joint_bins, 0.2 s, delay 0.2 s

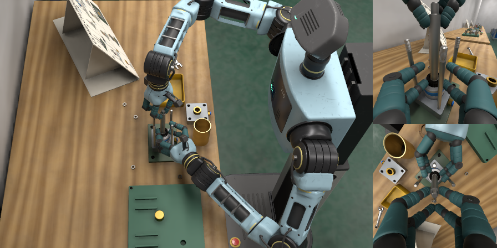R joints 96 22 -88 91 -84 94 -156, 471 -41 186, 0 0 -100, 71 70 0, 11, tips 18 -14 130, 19 13 131, -19 6 129, -19 -6 129. L joints 7 38 -41 118 -113 18 -125, 448 -14 95, 51 -84 -17, -86 -52 0, 37, tips 18 28 132, 19 -25 132, -19 -20 130, -19 19 130. Torso joints 745. Base. Camera 497 816 1447, -7 -54 -84, -100 6 5

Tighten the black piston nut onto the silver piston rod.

128 127 128 127 128 128 128 128 128 111 128 128 148 127 128 147 129 128 108 129 103 134 138 143 117 121 131 178 128 128 128 128 127 128 128 127 129 128 129 128 128 128 128 128
